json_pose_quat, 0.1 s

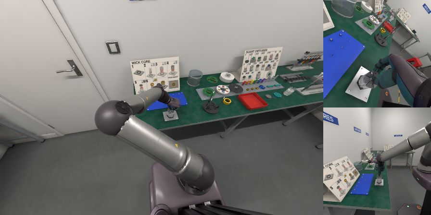R 492 -16 878, 2 -1 -100, 5 -100 2, 15, tips 16 32 124, 23 63 126, 6 62 125, -10 41 60, -21 40 54. Base. Head -9 52. Camera 17 144 1517, 61 -9 -78, -15 -99 0
{"arm": {"position": [0.492, -0.016, 0.878], "rotation": [0.007, 1.000, 0.026, 0.008], "gripper": 0.015, "thumb": [0.016, 0.032, 0.124], "index": [0.023, 0.063, 0.126], "middle": [0.006, 0.062, 0.125], "ring": [-0.010, 0.041, 0.060], "little": [-0.021, 0.040, 0.054]}, "base": [0.000, 0.000, 0.000], "head": [-0.150, 0.901]}

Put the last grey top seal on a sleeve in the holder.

{"arm": {"gripper": 0.011, "thumb": [0.015, 0.034, 0.124], "index": [0.023, 0.061, 0.125], "middle": [0.006, 0.060, 0.124], "ring": [-0.011, 0.041, 0.060], "little": [-0.021, 0.041, 0.054]}}
